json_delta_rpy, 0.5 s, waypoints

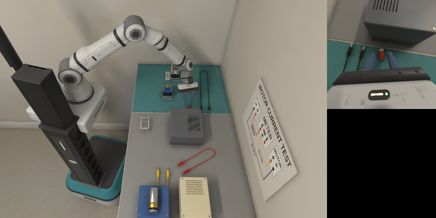R 221 -612 46, -52 -28 -81, -48 88 0, 36. Base. Camera -666 -679 1045, 62 16 -77, 26 -97 1

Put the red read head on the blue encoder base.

{"arm": {"position": {"x": -9.1, "y": -4.5, "z": -22.0}, "rotation": {"roll": -0.4, "pitch": -0.1, "yaw": -0.1}, "grip": 0.22}, "base": {"forward": -0.5, "left": 0.0, "turn_left": 0.0}}
